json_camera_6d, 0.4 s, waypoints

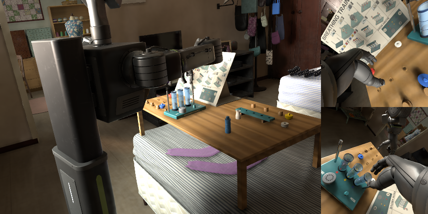R 142 -132 1386, 11 94 31, -67 -16 72, 25, tips 13 21 105, 20 59 105, 5 60 106, -8 34 54, -18 33 48. L 25 -131 1557, 7 93 36, -90 22 -38, 53, tips 13 -6 105, 20 -72 105, 5 -71 105, -8 -34 56, -18 -33 50. Base. Camera 698, -10 -94 -31
{"right": {"position": [0.142, -0.132, 1.386], "rotation": [-0.731, 0.285, -0.619, -0.674, -0.162, 0.721], "gripper": 0.025, "thumb": [0.013, 0.021, 0.105], "index": [0.020, 0.059, 0.105], "middle": [0.005, 0.060, 0.106], "ring": [-0.008, 0.034, 0.054], "little": [-0.018, 0.033, 0.048]}, "left": {"position": [0.025, -0.131, 1.557], "rotation": [0.432, 0.292, -0.853, -0.899, 0.217, -0.381], "gripper": 0.053, "thumb": [0.013, -0.006, 0.105], "index": [0.020, -0.072, 0.105], "middle": [0.005, -0.071, 0.105], "ring": [-0.008, -0.034, 0.056], "little": [-0.018, -0.033, 0.050]}, "base": [0.000, 0.000, 0.000]}

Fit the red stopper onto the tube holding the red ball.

{"right": {"position": [0.239, -0.100, 1.264], "rotation": [-0.961, 0.176, -0.212, -0.255, -0.277, 0.927], "gripper": 0.028, "thumb": [0.013, 0.019, 0.105], "index": [0.020, 0.060, 0.105], "middle": [0.005, 0.060, 0.106], "ring": [-0.008, 0.034, 0.055], "little": [-0.018, 0.033, 0.049]}, "left": {"position": [0.064, -0.111, 1.676], "rotation": [0.496, 0.390, -0.776, -0.868, 0.238, -0.436], "gripper": 0.050, "thumb": [0.013, -0.007, 0.105], "index": [0.020, -0.070, 0.105], "middle": [0.005, -0.070, 0.105], "ring": [-0.009, -0.034, 0.056], "little": [-0.017, -0.033, 0.050]}, "base": [0.000, 0.000, 0.000]}
